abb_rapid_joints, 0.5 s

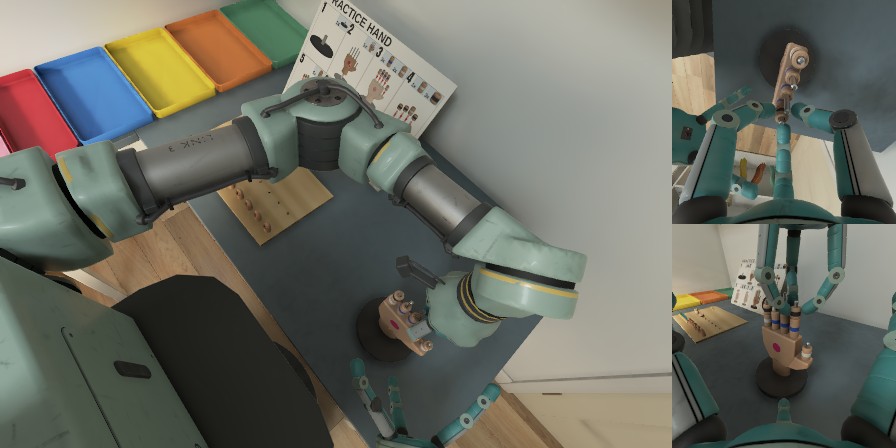R joints -26 42 -11 141 48 -12 109, 357 -147 164, 76 64 0, 56 -66 -50, 142, tips 0 -109 127, 96 55 129, -96 55 129. L joints 88 -4 -83 89 -134 121 98, 421 -116 189, 0 1 -100, 69 72 0, 21, tips 0 18 146, 16 -10 146, -16 -10 146. Torso joints 360. Base. Camera 199 -54 690, 38 29 -88, 75 -65 11
T_ROB_R: MoveAbsJ [-26.3,41.5,-10.6,140.7,48.1,-11.9,108.6], vmax, fine, tool0;
T_ROB_R: g_MoveTo 142.1;
T_ROB_R: Set_thumb [0.0,-109.1,127.4];
T_ROB_R: Set_index [95.6,55.3,128.6];
T_ROB_R: Set_middle [-95.6,55.2,128.6];
T_ROB_L: MoveAbsJ [87.6,-3.9,-82.6,89.3,-133.9,120.9,97.8], vmax, fine, tool0;
T_ROB_L: g_MoveTo 21.4;
T_ROB_L: Set_thumb [0.0,18.2,146.0];
T_ROB_L: Set_index [16.4,-10.1,145.8];
T_ROB_L: Set_middle [-15.8,-9.6,145.9];
Set_torso [359.8];
Set_base [0.0,0.0,0.0];

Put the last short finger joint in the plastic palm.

T_ROB_R: MoveAbsJ [-26.3,41.5,-10.5,140.8,48.2,-12.0,108.7], vmax, fine, tool0;
T_ROB_R: Set_thumb [0.0,-109.2,127.3];
T_ROB_R: Set_index [95.3,55.0,128.9];
T_ROB_R: Set_middle [-95.3,55.0,128.9];
T_ROB_L: MoveAbsJ [89.5,-4.1,-81.6,89.1,-132.9,122.3,97.3], vmax, fine, tool0;
T_ROB_L: g_MoveTo 27.2;
T_ROB_L: Set_thumb [0.0,20.9,146.5];
T_ROB_L: Set_index [19.0,-11.2,146.5];
T_ROB_L: Set_middle [-18.9,-10.6,146.6];
Set_base [-0.1,0.1,0.0];
